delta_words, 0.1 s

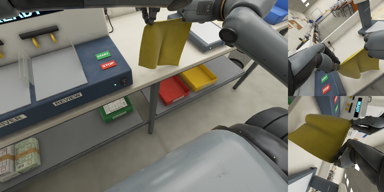R 167 267 532, 8 49 87, -100 -1 10, 0, tips 10 42 123, 23 45 123, 6 45 64, -14 42 57. L 20 235 456, 1 100 8, 37 7 -93, 0, tips 16 -39 124, 24 -52 125, 6 -49 124, -14 -43 56. Head -28 56. Camera 1274, 0 83 56, 100 0 0

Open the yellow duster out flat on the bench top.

R right 4 up 7 away 2 tipnear 8 cw 1 tipleft 1 open 1t509521492i498482491m500500500r500500500 L right 2 down 3 near 1 cw 4 tipleft 2 open 1t503478492i499515494m500508496r500500500 E501500
